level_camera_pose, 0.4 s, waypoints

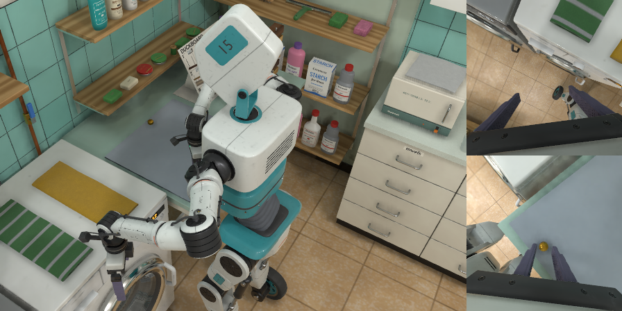R -82 1404 1308, 1 100 -1, -24 1 97, 40. L -277 1307 771, 0 100 -1, -9 1 100, 128. Base. Camera 2254, 3 71 71, 100 -5 0
R479851577501600499476501597040 L431827443500600499491501600128 B500500500

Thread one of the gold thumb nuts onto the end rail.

R480858576500600500476500597040
